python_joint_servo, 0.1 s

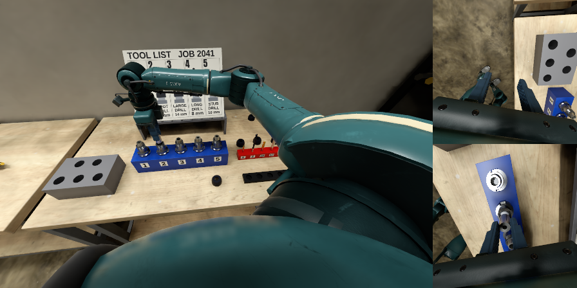R joints 86 28 -83 79 -95 95 -5, 538 -139 975, 0 0 -100, 83 -56 0, 21. L joints 94 50 -81 92 -87 102 -97, 493 266 1052, 0 0 -100, 64 -77 0, 50. Torso joints 405. Base. Head -40 46. Camera 91 -52 1335, 53 -45 -72, -64 -76 0
right.servo_j([1.495, 0.490, -1.443, 1.379, -1.654, 1.650, -0.094])
right.gripper.move(0.021)
left.servo_j([1.643, 0.867, -1.422, 1.612, -1.516, 1.773, -1.690])
left.gripper.move(0.050)
torso.move(0.405)
base.move(0.000, 0.000, 0.000)
head.move(-0.700, 0.798)

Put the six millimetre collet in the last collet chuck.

right.servo_j([1.485, 0.491, -1.447, 1.380, -1.661, 1.639, -0.094])
right.gripper.move(0.000)
head.move(-0.699, 0.798)
